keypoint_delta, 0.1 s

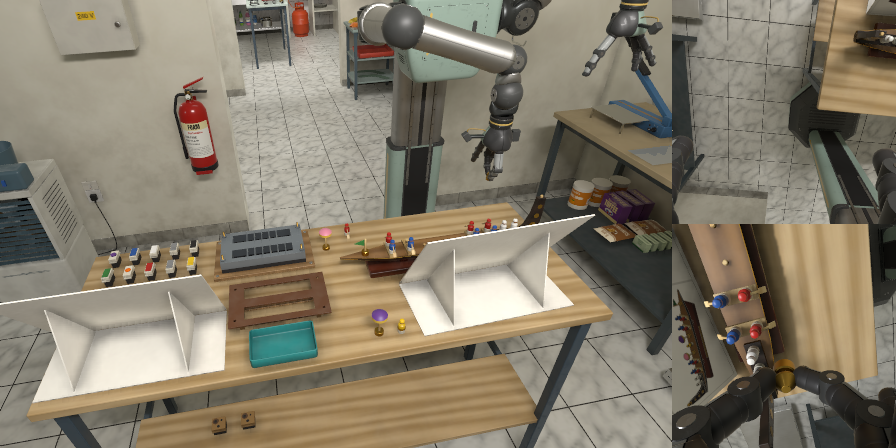R 423 603 1078, 0 100 4, -2 -4 100, 10, tips 0 -14 144, 23 86 142, 0 14 146, -23 78 145. L 750 354 1201, 0 100 0, -98 0 -20, 126, tips 0 76 145, 23 -102 129, 0 -74 147, -23 -102 129. Base. Camera 850, -2 58 81, 100 3 0

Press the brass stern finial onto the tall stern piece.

R529496495500499510499500490t500518492i500500500m500474486r500500500 L500500500t500500500i500499499r500499499 B500500500
